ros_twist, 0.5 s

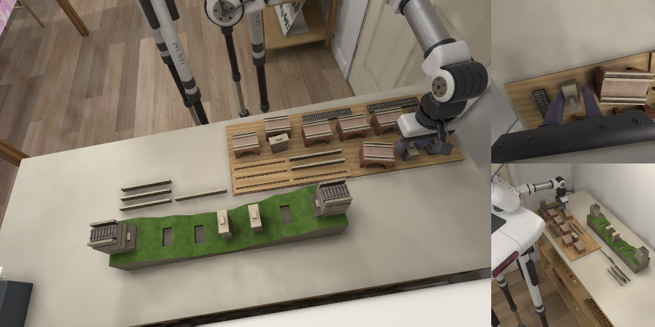R 801 178 40, 0 0 -100, -42 -91 0, 33. Base. Camera 932 -302 670, -46 16 -87, 52 85 -12

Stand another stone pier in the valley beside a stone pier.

twist: {linear: {x: 0.000, y: 0.000, z: 0.000}, angular: {x: 0.00, y: 0.00, z: 0.00}}
gripper: {position: 0.025}
cmd_vel: {linear: {x: 0.000, y: 0.000}, angular: {z: 0.000}}
